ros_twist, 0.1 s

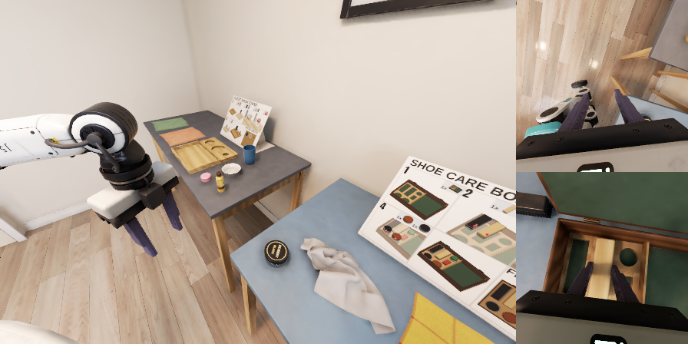R 34 -837 59, 32 -19 -93, -52 -85 0, 45. L 302 314 182, 0 0 -100, 100 -9 0, 61. Base. Head 20 35. Camera 153 30 531, 77 28 -57, 34 -94 0

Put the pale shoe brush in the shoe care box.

right_twist: {linear: {x: 0.002, y: -0.001, z: -0.037}, angular: {x: 0.00, y: 0.00, z: 0.00}}
right_gripper: {position: 0.031}
left_twist: {linear: {x: 0.000, y: 0.000, z: 0.000}, angular: {x: 0.00, y: 0.00, z: 0.00}}
left_gripper: {position: 0.061}
cmd_vel: {linear: {x: 0.000, y: 0.000}, angular: {z: 0.00}}
head: {pan: 0.00, tilt: 0.00}
